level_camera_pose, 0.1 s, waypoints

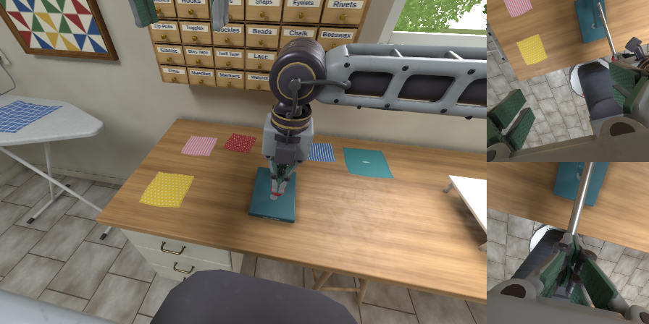R 78 339 296, 0 100 0, 98 0 -21, 0. L -96 72 392, 0 100 0, 98 0 -20, 112. Camera 639, 0 69 72, 100 0 0
R520585324500600500598500479000 L476518348500600500598500480112

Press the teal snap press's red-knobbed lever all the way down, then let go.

R519595321500600500598500480000
